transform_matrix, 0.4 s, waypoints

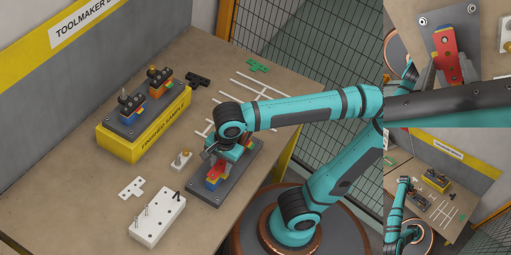R 349 182 104, 0 0 -100, 99 -15 0, 41. Camera 147 1043 1292, 22 -62 -76, -91 -41 7
matrix: 0.152 0.988 -0.001 0.349 0.988 -0.152 -0.003 0.182 -0.003 -0.001 -1.000 0.104; gripper: 0.041

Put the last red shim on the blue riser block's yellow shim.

matrix: 0.152 0.988 0.000 0.348 0.988 -0.152 -0.002 0.182 -0.002 0.000 -1.000 0.098; gripper: 0.031
